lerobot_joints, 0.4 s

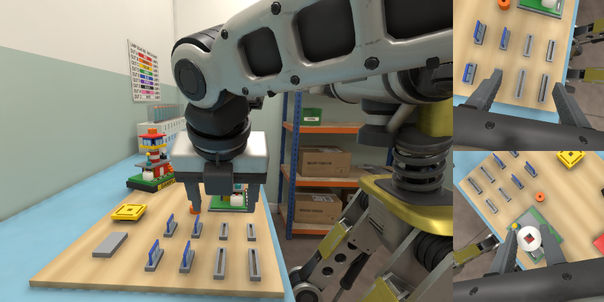R joints 97 40 -87 124 -93 65 24, 383 -23 201, 23 44 -87, 89 -46 0, 32. L joints 99 75 -106 116 -67 64 -55, 379 230 123, 1 -50 -87, -100 -3 0, 72. Torso joints 379. Base. Camera 349 543 274, 8 -97 -22, -100 -8 0
{"right_j1.pos": 97.5, "right_j2.pos": 40.1, "right_j3.pos": -87.5, "right_j4.pos": 124.4, "right_j5.pos": -93.1, "right_j6.pos": 65.4, "right_j7.pos": 24.3, "right_grip.pos": 30, "left_j1.pos": 99.2, "left_j2.pos": 74.6, "left_j3.pos": -106.1, "left_j4.pos": 115.5, "left_j5.pos": -66.6, "left_j6.pos": 63.6, "left_j7.pos": -55.0, "left_grip.pos": 65, "t1.pos": 378.9, "forward.pos": 0.0, "left.pos": 0.0, "turn_left.pos": 0.0}

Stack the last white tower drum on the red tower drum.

{"right_j1.pos": 96.6, "right_j2.pos": 39.4, "right_j3.pos": -88.1, "right_j4.pos": 124.6, "right_j5.pos": -94.8, "right_j6.pos": 64.7, "right_j7.pos": 25.3, "right_grip.pos": 0, "left_j1.pos": 99.2, "left_j2.pos": 74.6, "left_j3.pos": -106.1, "left_j4.pos": 115.5, "left_j5.pos": -66.5, "left_j6.pos": 63.5, "left_j7.pos": -55.0, "left_grip.pos": 65, "t1.pos": 378.9, "forward.pos": 0.0, "left.pos": 0.0, "turn_left.pos": 0.0}
